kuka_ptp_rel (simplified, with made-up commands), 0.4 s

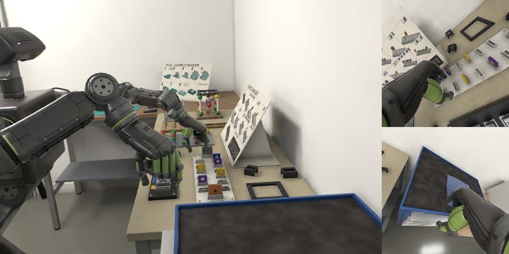R joints 104 72 -80 104 -109 89 -130, 492 -400 241, 0 1 -100, 93 -36 0, 36, tips 15 12 124, 15 81 125, 7 44 74, -10 40 66, -21 39 60. L joints 85 42 -85 94 57 -70 56, 590 184 90, -1 0 -100, -100 1 1, 25, tips 15 -19 125, 15 -74 125, 7 -44 74, -10 -40 66, -22 -39 59. Torso joints 385. Base. Camera 557 -1056 558, 1 96 -29, 100 -3 -6

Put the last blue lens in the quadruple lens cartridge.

R: PTP_REL {A1 0.25, A2 -0.08, A3 0.13, A4 -0.12, A5 0.15, A6 0.30, A7 -0.13}
R: GRIP(35.8)
L: PTP_REL {A1 -0.06, A2 -4.09, A3 0.39, A4 -19.92, A5 5.93, A6 7.78, A7 -15.24}
L: GRIP(25.1)
SET_torso({t1 -2.2})
